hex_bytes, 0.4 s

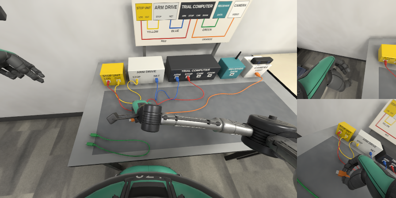R -56 463 236, -17 99 -3, -16 0 99, 10, tips 14 34 124, 24 60 125, 6 59 125, -10 41 57, -21 41 52. L -400 288 309, 33 95 3, 69 -22 -69, 20, tips 15 -29 124, 24 -64 126, 6 -64 125, -10 -40 66, -21 -39 60. Base. Head 0 49. Camera 526, 0 80 59, 100 0 0

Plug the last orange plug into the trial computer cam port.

43B9545DE7087FCD8AFFF80E83E7D97FD7D17E97FB7E67E680181A7F3800800800800800800800800800C9D800800800800800800800800800800800800800800800800800800800800
